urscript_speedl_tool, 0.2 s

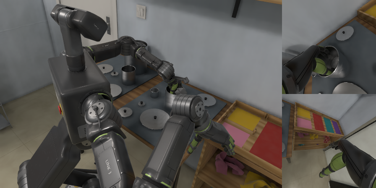R 227 541 456, 0 100 0, 98 0 18, 96, tips 15 -12 123, 21 106 124, 4 106 125, -13 107 122, -28 104 102. L 203 705 976, 1 100 2, -57 2 -82, 49, tips 14 -21 126, 24 -89 126, 7 -79 125, -10 -40 66, -22 -39 60. Base. Camera 1611, 1 59 81, 100 -2 0

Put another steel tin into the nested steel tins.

speedl(in_tool([0.000, 0.000, 0.000, 0.00, 0.00, 0.00]), a=5) # right
rq_move(0) # right
set_thumb([0.000, 0.000, 0.000]) # right
set_index([0.000, 0.000, 0.000]) # right
set_middle([0.000, 0.000, 0.000]) # right
set_ring([0.000, 0.000, 0.000]) # right
set_little([0.000, 0.000, 0.000]) # right
speedl(in_tool([0.003, -0.001, -0.061, 0.00, 0.00, 0.00]), a=5) # left
rq_move(0) # left
set_thumb([0.010, -0.019, 0.002]) # left
set_index([0.000, 0.000, 0.000]) # left
set_middle([0.000, 0.000, 0.000]) # left
set_ring([0.000, 0.000, 0.000]) # left
set_little([0.000, 0.000, 0.000]) # left
set_base([0.000, 0.000, 0.00])
